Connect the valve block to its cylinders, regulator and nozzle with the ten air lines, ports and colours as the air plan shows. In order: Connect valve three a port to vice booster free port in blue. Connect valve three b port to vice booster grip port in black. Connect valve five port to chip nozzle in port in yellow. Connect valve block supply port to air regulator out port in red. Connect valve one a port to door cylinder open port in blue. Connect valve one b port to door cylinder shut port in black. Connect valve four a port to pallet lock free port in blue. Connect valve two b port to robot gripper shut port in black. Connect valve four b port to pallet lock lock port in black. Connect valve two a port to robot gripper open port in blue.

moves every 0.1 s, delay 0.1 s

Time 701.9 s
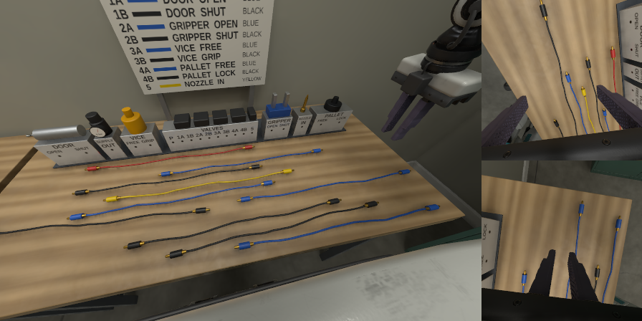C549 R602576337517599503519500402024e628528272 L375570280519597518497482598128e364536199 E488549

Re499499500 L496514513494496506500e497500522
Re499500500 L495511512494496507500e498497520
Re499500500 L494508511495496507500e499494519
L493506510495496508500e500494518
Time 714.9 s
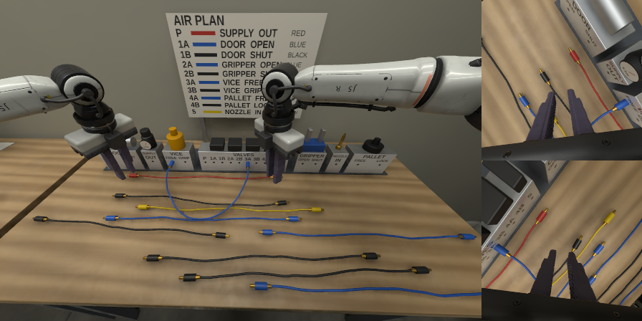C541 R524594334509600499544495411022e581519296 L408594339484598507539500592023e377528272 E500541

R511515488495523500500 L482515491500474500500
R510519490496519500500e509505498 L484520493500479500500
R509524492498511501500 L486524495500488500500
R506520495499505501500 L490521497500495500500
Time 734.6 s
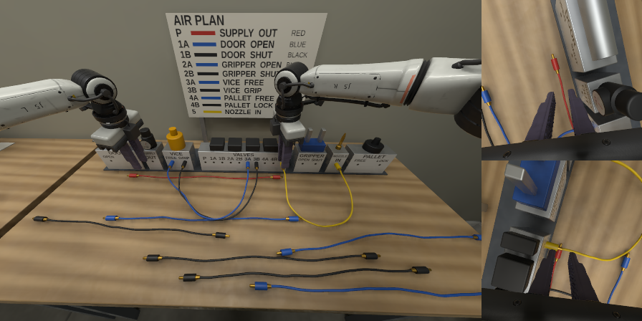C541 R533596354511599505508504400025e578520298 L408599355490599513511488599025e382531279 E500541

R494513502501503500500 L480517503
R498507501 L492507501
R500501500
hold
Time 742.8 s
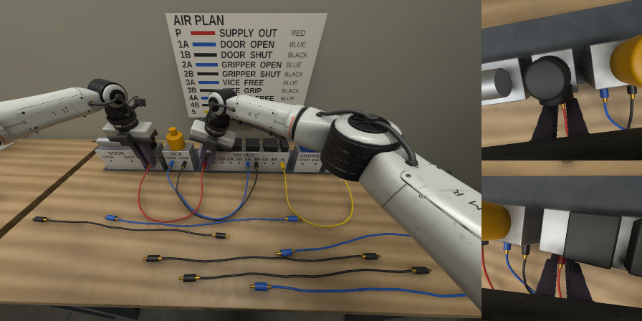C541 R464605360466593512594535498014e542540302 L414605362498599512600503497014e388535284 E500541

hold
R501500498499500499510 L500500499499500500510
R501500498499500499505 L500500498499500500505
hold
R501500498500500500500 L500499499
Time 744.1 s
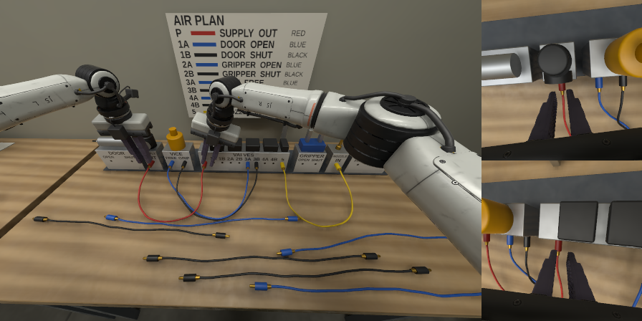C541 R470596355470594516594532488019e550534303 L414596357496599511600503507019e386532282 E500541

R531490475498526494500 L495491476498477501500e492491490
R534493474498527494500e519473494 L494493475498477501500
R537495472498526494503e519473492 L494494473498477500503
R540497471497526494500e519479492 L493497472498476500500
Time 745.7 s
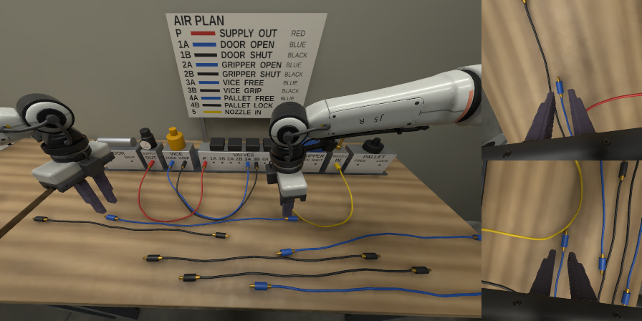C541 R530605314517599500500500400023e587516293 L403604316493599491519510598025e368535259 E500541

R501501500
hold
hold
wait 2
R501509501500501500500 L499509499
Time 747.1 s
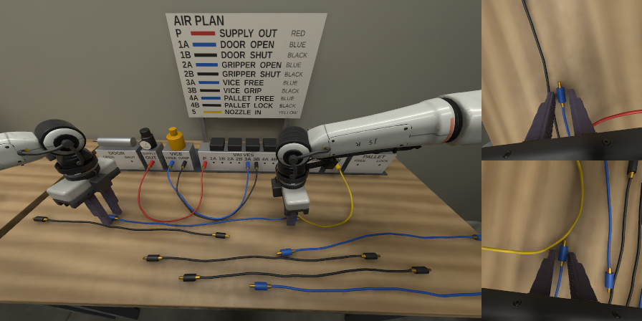C541 R535616314517599499499499400023e590522294 L402615314493599490518511598025e367538258 E500541

hold
hold
R500500500500500500477 L499500500500500500475
hold
L500500500
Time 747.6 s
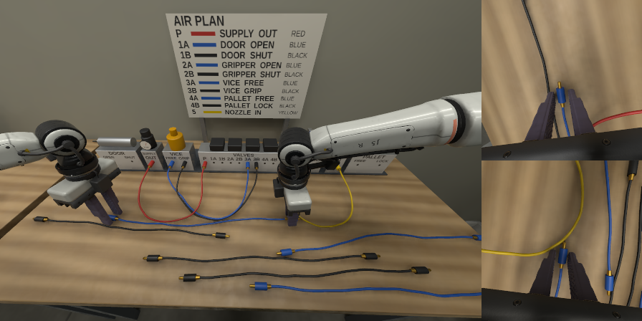C541 R536616314517599499499499400023e591522293 L402615314493599491518511598025e367538258 E500541

hold
hold
hold
R499500500
R496498500 L500498500
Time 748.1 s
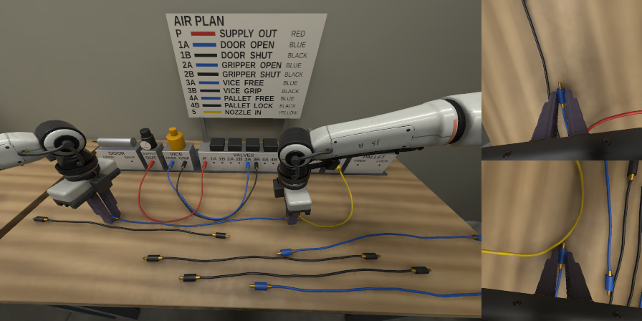C541 R536616314517599499499499400014e591522293 L402615314493599491518510598014e367538258 E500541

R494496500 L500496500
R493495500 L500495501
R492495500 L501495501
hold
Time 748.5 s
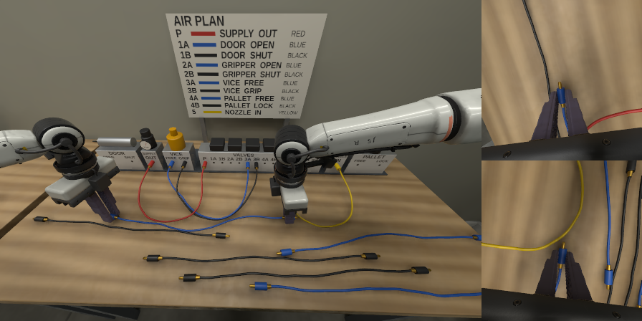C541 R533614314517599499499499400014e589522294 L402614315493599491518510598014e367537258 E500541

R499499500 L500499500
hold
hold
hold
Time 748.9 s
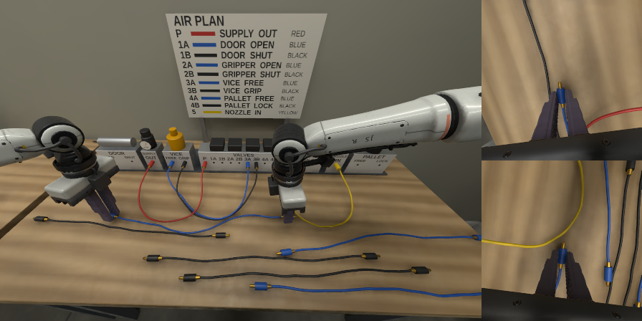C541 R532614314517599499499499400014e588521294 L402613315493599491518510598014e367537258 E500541

R495488502 L499488503
R488476505501498500500 L498476507500501500500
R476471511502491500500 L494471514499508500500
R466471517503483500500e472486505 L488472520497516501500
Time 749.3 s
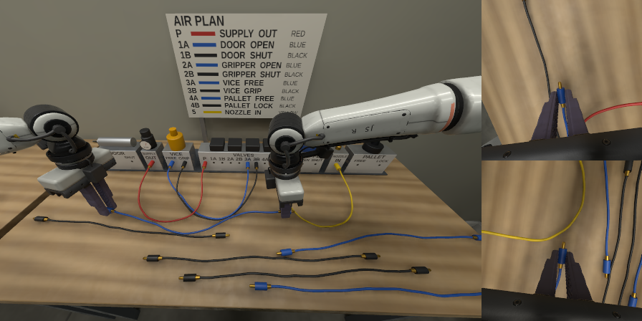C541 R530609315517599500500500400014e587519294 L402608316493599491518510598014e368536258 E500541

R462476521504478500500e470488505 L485477523496520501500
R461482522505475501500e473494505 L484482524496522502500
R461487524505474502500e476499505 L483487525497523502500
R461490525505474503500e478500504 L482490526498524503500
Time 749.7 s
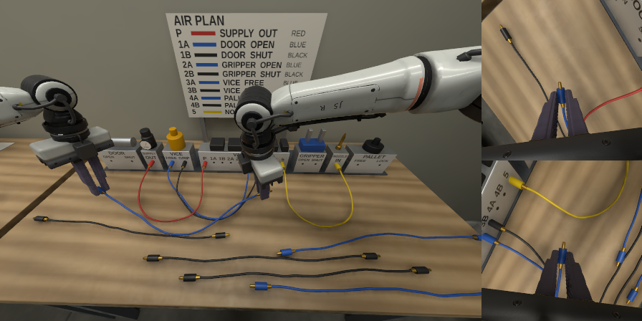C541 R512597325514598512536506407014e574514297 L395597327488599488549516586014e372532266 E500541

R461493525505474503500 L482493526498524503500
R461495524505474504500 L482495525497524503500
R464497524504474504500 L483497525497524504500
R467499524504474504500 L483499524498524504500e511495512
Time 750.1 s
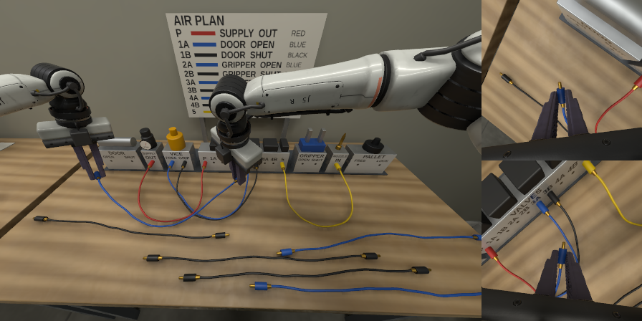C541 R495594335503598522569514429014e565516299 L387594338480597489575522562014e377530273 E500541

R470501522503474505500 L485501522499524504500
R473502521503474505500 L486502521499524504500
R477504519503475505500 L488505519499523504500
R479507518502475505500 L489507518500523504500
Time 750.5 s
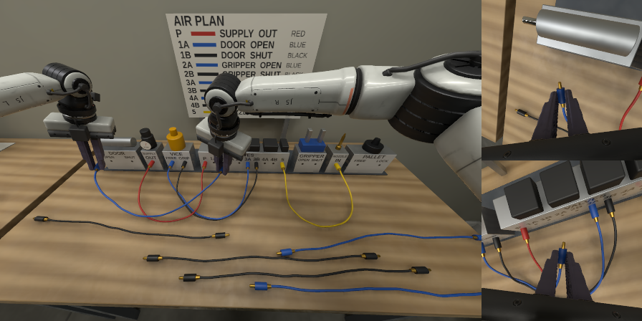C541 R482595345487596524590521461014e560522301 L380594348472596495591528531014e382529278 E500541

R482510517501474505500 L489509517500524504500
R485513516501476505500 L489513516500522504500
R487519517501485503500 L489519514500514502500
R489523515501494501500 L490523512
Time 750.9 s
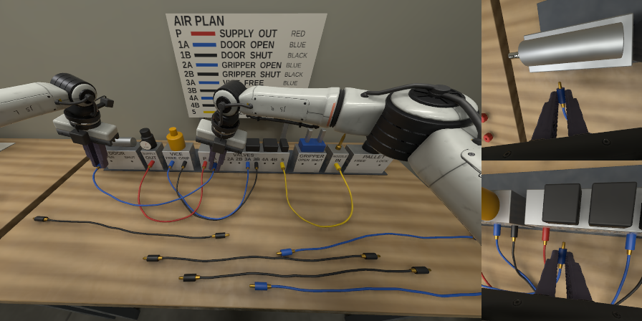C541 R475600353473595518596528495014e558531303 L375599355466594505594534500014e382531279 E500541

R493516509 L494515507
L499505502501500501500
hold
hold
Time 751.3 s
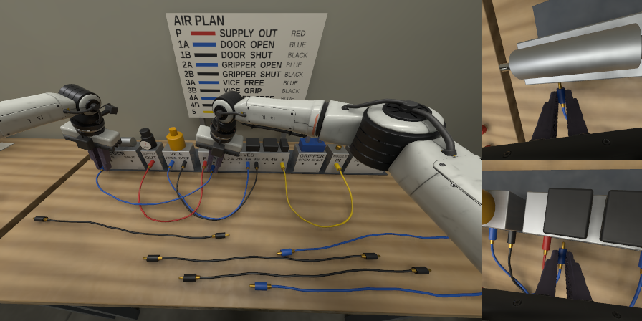C541 R472605356472594518596529498014e554536303 L374605358466594506594534498014e383534280 E500541

hold
R500500503499499500500 L501499504
R500500505 L502498507
R500501507 L502500508499501500500
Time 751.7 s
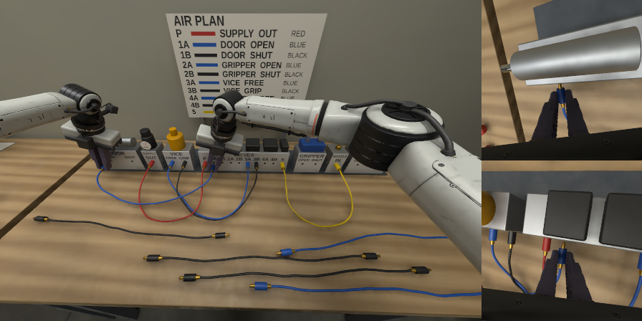C541 R472605357472594517596529498014e553536303 L374604359466594506594534498014e384534281 E500541

R500500508 L501500509
R500500511 L500500511
R500501514 L500500513501500500500
R500501514 L500500514
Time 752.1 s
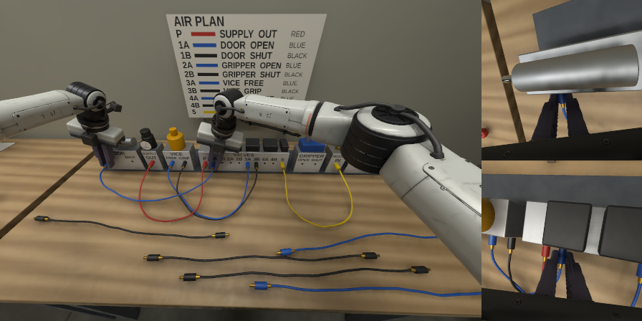C541 R472605360472595516596528498014e550537303 L374605362466594504594534497014e388535285 E500541

R500501515 L500500515
R500501514
R500501510 L500500509
R500501505 L500500504
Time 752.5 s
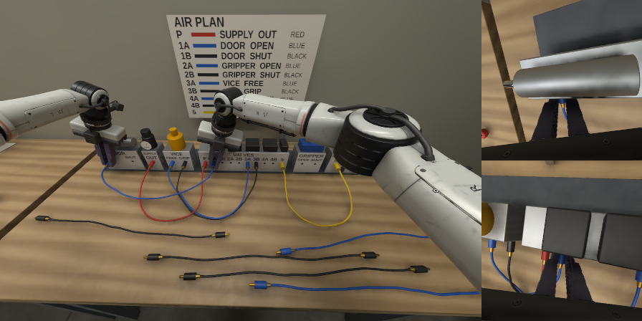C540 R472605362472595515596528498014e547538303 L374605364466594503594534497014e391536288 E500541

R500501500 L500500499
R500501499 L500500498
hold
hold
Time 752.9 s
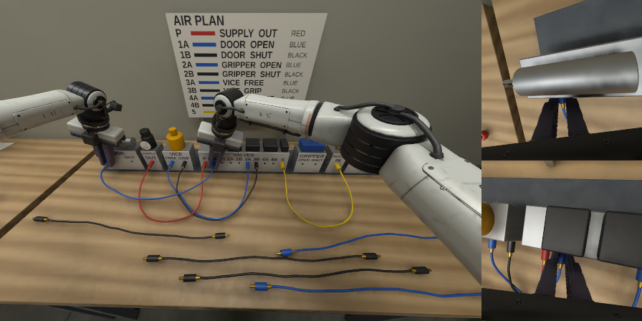C541 R472605360472594517596529498014e550537303 L374605363466594506594534497014e388535285 E500541

R500501499500500500510 L501499499500500500510
R500501499500500500505 L500499499500500500505
hold
hold
hold
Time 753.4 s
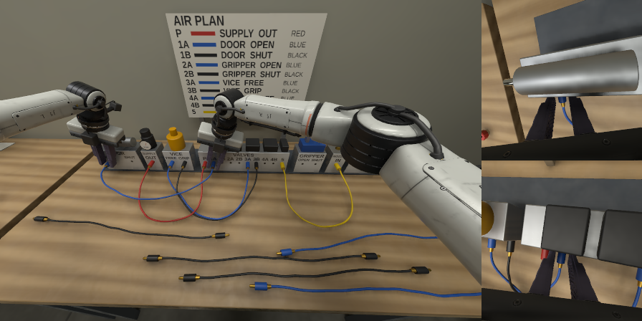C541 R472605360472594517596529498022e550537303 L374604363466594506594534497019e388535284 E500541

hold
R501498500 L501499500
R503490499 L504491499
R505482496500501500500 L506483497500499500500
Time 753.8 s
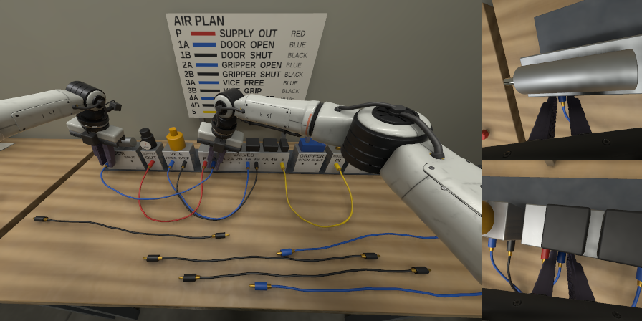C541 R472605360472594517596529498019e551537303 L374604363466594506594534497019e388535284 E500541

R506478486499507499500 L504479489500493498500
R507478476499514497500 L501480480501486496500
R506483471500519496500 L497483476502480496500
R505488470499523495500 L494488475503477495500
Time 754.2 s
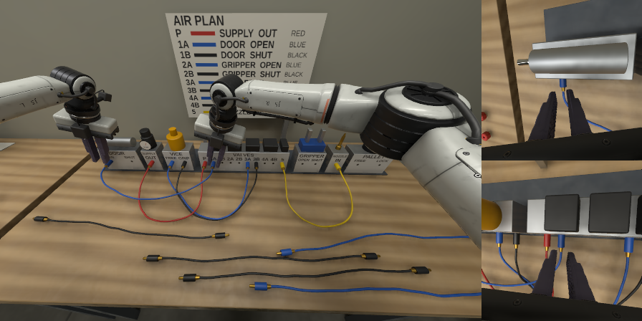C541 R475596353477595521595526484019e555530302 L376595357469595503594531512019e385531282 E500541

R505491468498524495500e494475494 L491492473503476495500
R504493466498524496503 L487495471503475495503
R503496464497525496500 L486496470504475495500
R503498463496525495500 L485498470505476496500
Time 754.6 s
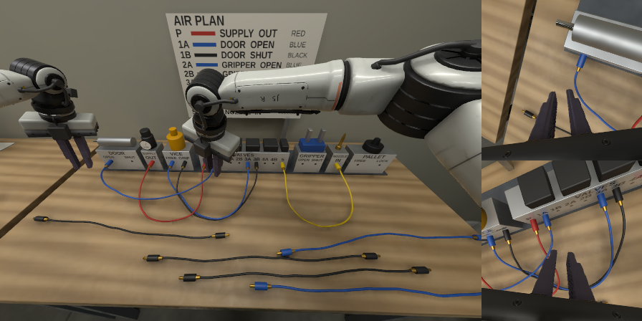C541 R477592338492597525585520451019e555519300 L371592345476597498585522547021e378530273 E500541

R503500463496524496500 L483501469505476497500e481500471
R503502463496524496500 L482503469505475497500e482503469
R504505464496525497500 L482504470505475497500
R503506466496525497500 L481507471505476498500
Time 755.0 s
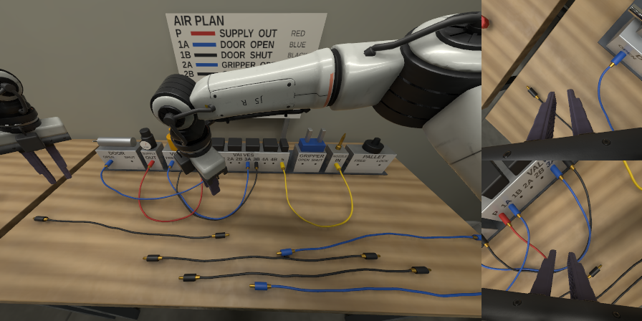C541 R478592322506598520562512422022e548514298 L364592331482598498562513577022e369531260 E500541

R503509468495524497500 L482509474505476499503
R503511470495524498503 L483511476506476499500
R504514474495524498500 L484514478506475500500
R504517477495523499500 L485517481505477501500
